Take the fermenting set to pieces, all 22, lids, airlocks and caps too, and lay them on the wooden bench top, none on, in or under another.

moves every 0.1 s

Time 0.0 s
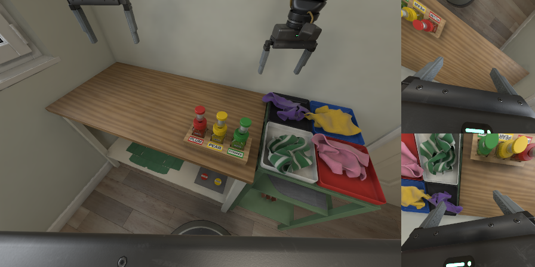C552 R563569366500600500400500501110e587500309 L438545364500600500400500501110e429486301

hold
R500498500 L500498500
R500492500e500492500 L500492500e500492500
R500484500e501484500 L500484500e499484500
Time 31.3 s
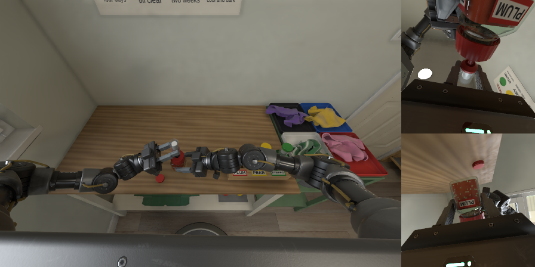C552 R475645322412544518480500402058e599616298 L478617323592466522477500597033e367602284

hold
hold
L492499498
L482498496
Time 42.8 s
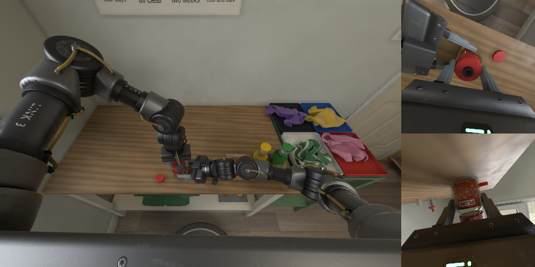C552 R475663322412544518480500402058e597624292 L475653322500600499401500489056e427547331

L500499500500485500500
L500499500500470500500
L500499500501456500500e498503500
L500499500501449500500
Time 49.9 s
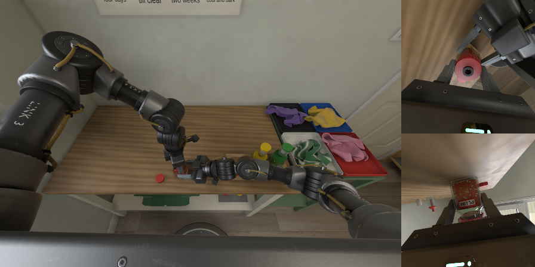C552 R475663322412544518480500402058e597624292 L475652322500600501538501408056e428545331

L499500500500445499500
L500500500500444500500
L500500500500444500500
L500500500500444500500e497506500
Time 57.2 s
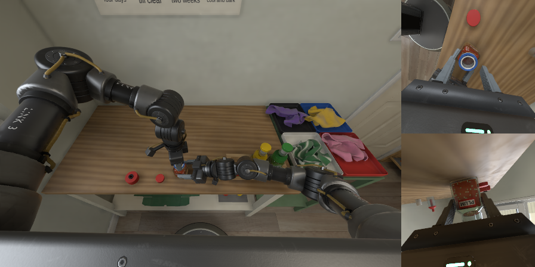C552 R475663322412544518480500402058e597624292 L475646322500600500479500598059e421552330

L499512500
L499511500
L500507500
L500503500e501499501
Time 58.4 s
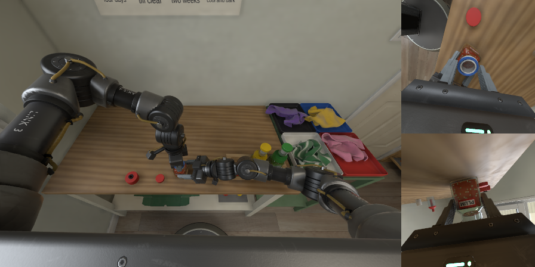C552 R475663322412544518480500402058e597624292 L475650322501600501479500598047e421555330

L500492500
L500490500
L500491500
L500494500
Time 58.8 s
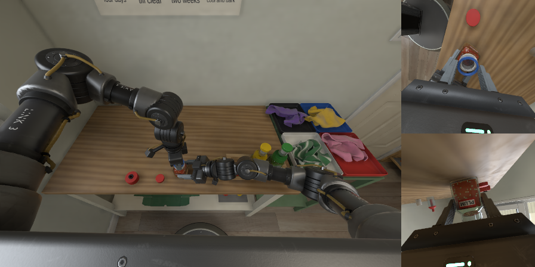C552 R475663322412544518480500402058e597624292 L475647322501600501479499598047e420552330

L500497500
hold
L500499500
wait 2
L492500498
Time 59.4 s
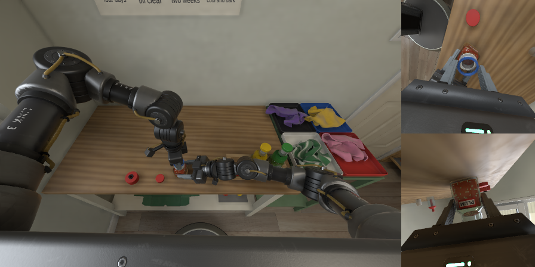C552 R475663322412544518480500402058e597624292 L475646322501600501479500598047e420551330

L482499496
L466499494
L454501492
L448509490
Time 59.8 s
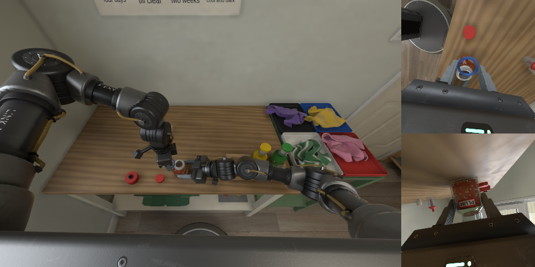C552 R475663322412544518480500402058e597624292 L463646320501600501479499598047e408551328

L449519490e452513484
Re500500500 L453529491e457520482
L458537492e460525481
L465542493
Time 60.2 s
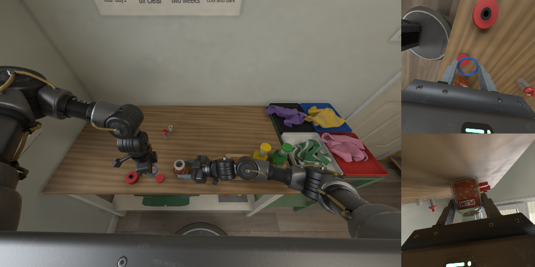C552 R475663322412544518480500402058e597624292 L444657316501600500479500598047e390559320

L473542495
L484534497
L492526498
L498515499
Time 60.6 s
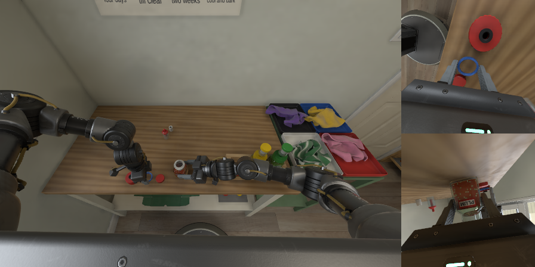C552 R476663322412544518480500402058e597624292 L436670314501600500479500598047e383570315

L499509500500500500514
L500503500500500500510
L500501500
hold
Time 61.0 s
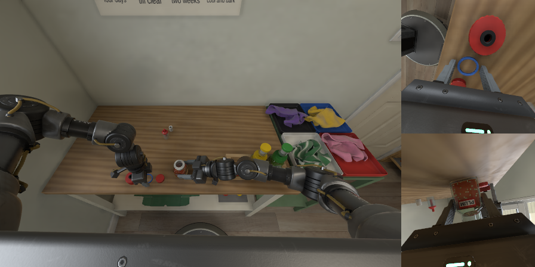C552 R475663322412544518480500402058e597624292 L436674314501600500479500598057e383572315

hold
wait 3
L500495500
L501488500
L503476501
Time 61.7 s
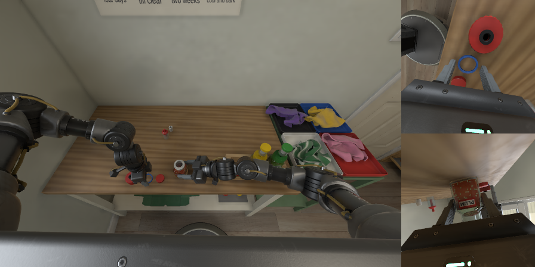C552 R475663322412544518480500402058e597624292 L436672314501600500479500598057e383570315

L507466501
L516459503e515469512
L527458505e526465518
L538461507
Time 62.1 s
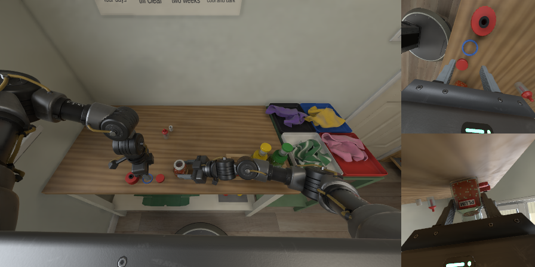C552 R476663322412544518480500402058e597624292 L442656316501600501479499598057e388559319

L546468508
L550477509
L550485510500499500500
L548493509
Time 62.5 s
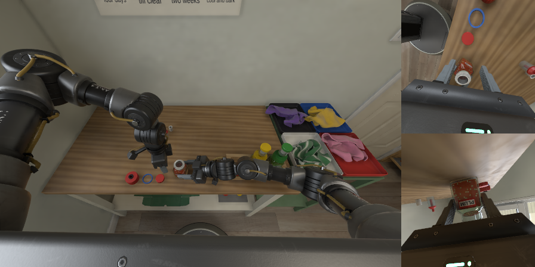C552 R475663322412544518480500402058e597624292 L463646320500600501478499598057e406551327

L542500507
L531502505
L519502503500500500500e522499503
L509501502
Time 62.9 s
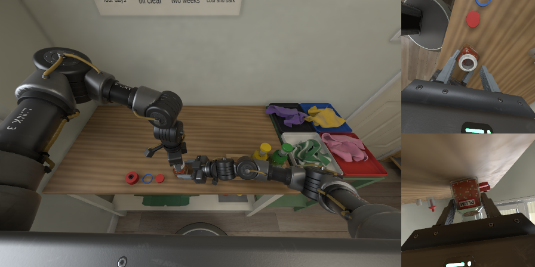C552 R475663322412544518480500402058e597624292 L475646322500600501478499598057e420552330

hold
hold
hold
L500505499
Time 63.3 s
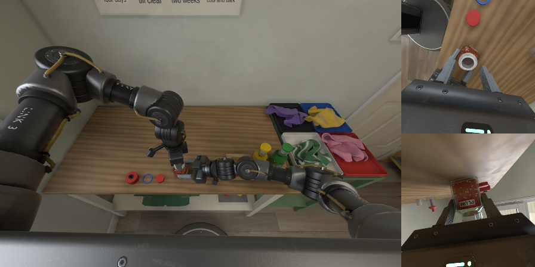C552 R475663322412544518480500402058e597624292 L475646322500600501478499598057e421551330

L500510499
L499514500499500500500
L499513501
L499508500
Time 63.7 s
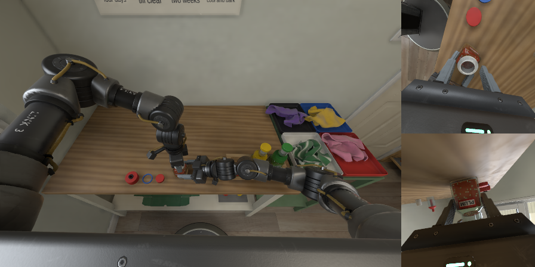C552 R475663322412544518480500402058e597624292 L475651322500600499478501598057e421555330

hold
hold
R500500500500500500514 L500500500500501500485
hold
L500500500
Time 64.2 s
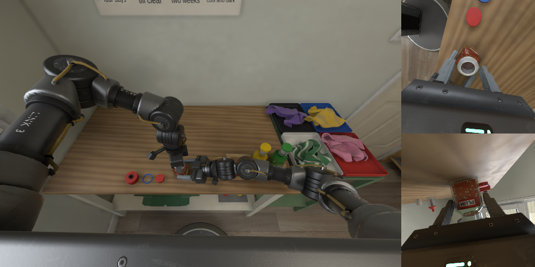C552 R475663322412544518480500402072e597624292 L475652322500600500479501598056e421556330

hold
hold
hold
L500499500
L500497500
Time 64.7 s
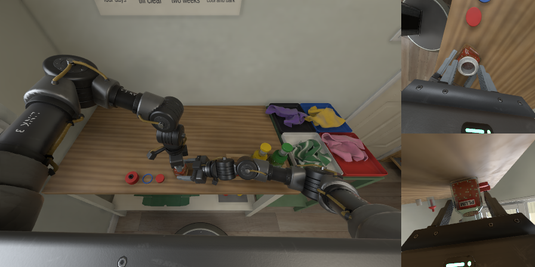C552 R475663322412544518480500402072e597624292 L475652322500600500479501598047e421556330

L500494500
L500489500
L500486500
L500487500
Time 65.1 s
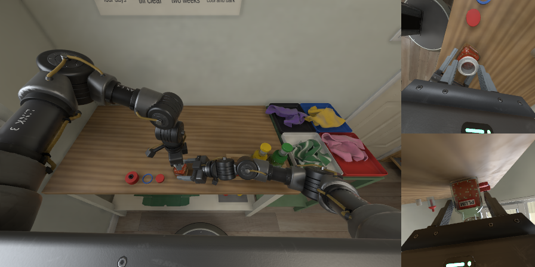C552 R475663322412544518480500402072e597624292 L475647322500600500479500598047e421553330

L500491500
L500495500
hold
hold
hold
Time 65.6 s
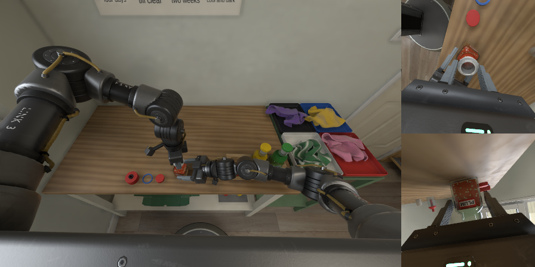C552 R475663322412544518480500402072e597624292 L475645322500600500479500598047e420551330

R502496499 L492500499
R504490499 L481499497
R509481498 L463498496
R514475496 L450499495e451494488
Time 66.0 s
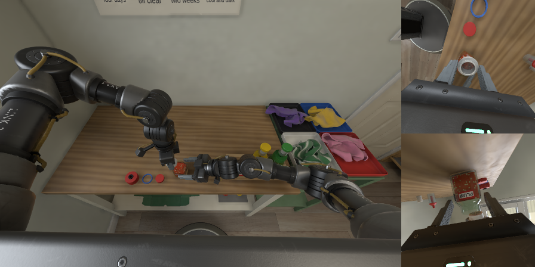C552 R477659321412544518480500402072e599622292 L467645321500600500479500598047e412551329

R525476495500503499500 L441503494e444499482
R536481494500507500500 L440506493e442504477
R549489495500514500500e543496470 L439510493500499501500e440507473
R556493496500521501500e544499454 L440511494e442507468
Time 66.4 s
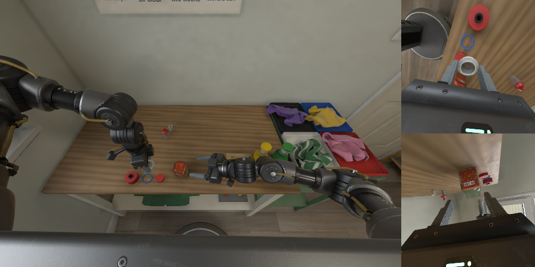C552 R491651319415544527470500405072e613618287 L444646318501600500479500598047e389551320

R560497496500527501500 L439513494e444508464
R561501496500530500500 L439515493e446510460
R563501497500531500500 L440516493e451508458
R564502497501531500500 L444520494
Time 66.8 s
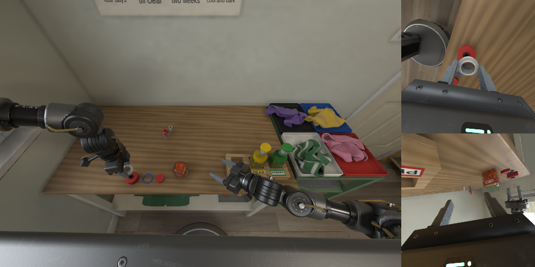C552 R516650318431544558436500423072e627620263 L419653316500600500478500598047e367555304

R566503497501531500500 L453527495
R567502497500532500500 L462532496
R565504498500532500500 L475531497
R563507498500533500500e480518447 L486526499
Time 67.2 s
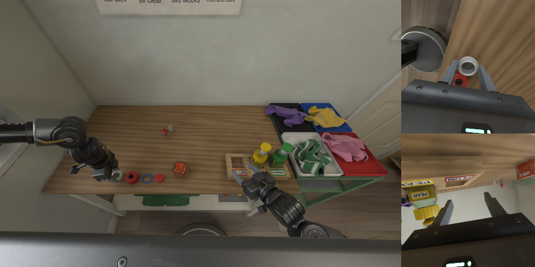C552 R542651317460544581410499456072e629624238 L403664314500600499478501598047e357561292

R559510499501532499500 L496517500
R553511500500530499500 L500510501500500500514
R541510500500523499500 L500504501500500500510
R527507499500516499500
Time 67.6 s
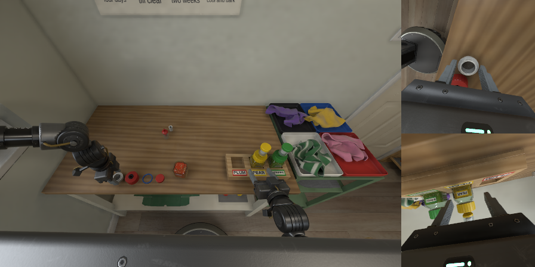C552 R563655317495544590400500495072e620631224 L402670314500600499478501598059e358564292

R513504499500509499500
R504502500500504500500
hold
hold
hold
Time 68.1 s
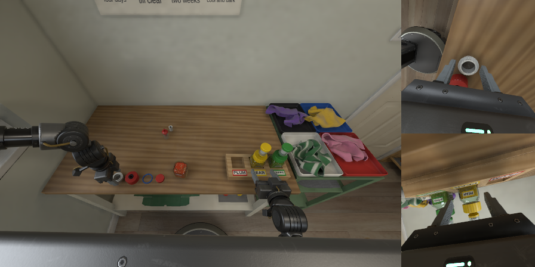C552 R565655317500544590400500500072e617633222 L402670314500600499478501598057e358564292

hold
hold
R500501504 L500495500
R501503510 L501489500
R501506518 L501479500
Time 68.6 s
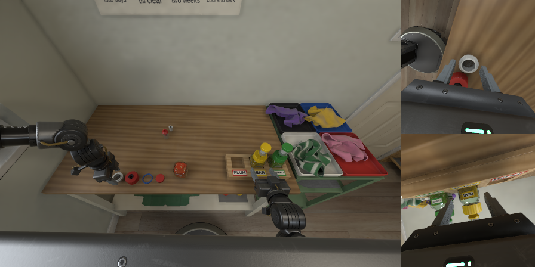C552 R566656320500544590400500500072e617633223 L402667314500600499478500598057e357563292

R500508524 L503471501
R500509525 L511465504e503478506
R500508522 L521464508500501500497
R501506517 L532463513
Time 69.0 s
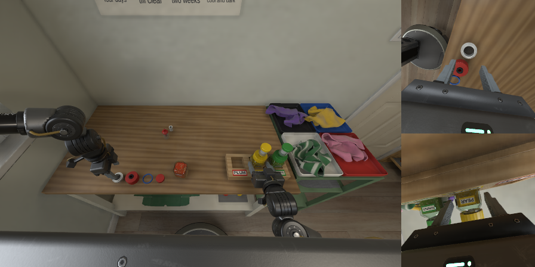C552 R566660329501544590400500500072e618633231 L408653316500600500479500598054e358555294

R501504511500499500473 L540464517
L545463518
R500500501500500500500 L545463518
R500497500 L545463518e539470530
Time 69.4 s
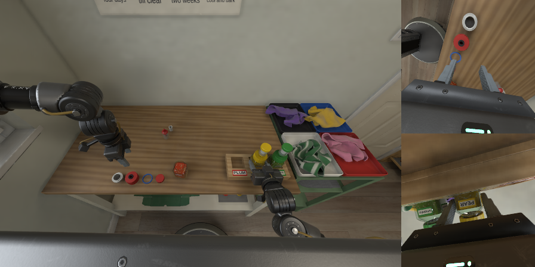C552 R565660331500544590400500500058e618633234 L425638324500600500479500598054e370546306

R500494500 L545464517e541460526
R500488500e502499503 L545463518e544460523
R500484500 L544464517e541467518
R500480499 L545464517
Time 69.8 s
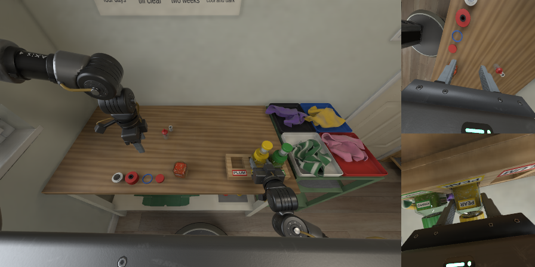C552 R565657331500544590400500500058e618633234 L441625330500600500479500598054e387532316

R499481499 L544464517e543469511
R499485500 L543464518e544464506
R500491500 L540467516e540469503
R500495500 L532474512
